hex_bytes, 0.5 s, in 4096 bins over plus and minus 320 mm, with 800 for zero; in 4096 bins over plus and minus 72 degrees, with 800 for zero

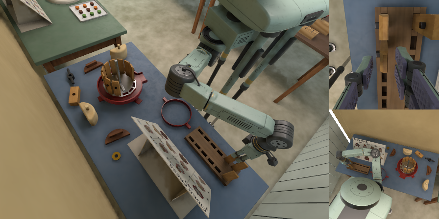R 413 686 189, 0 100 0, -79 0 -62, 30. Base. Camera 840, 10 86 50, 99 -12 0

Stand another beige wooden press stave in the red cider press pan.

7FE8038A17F88057F5BF9800800800
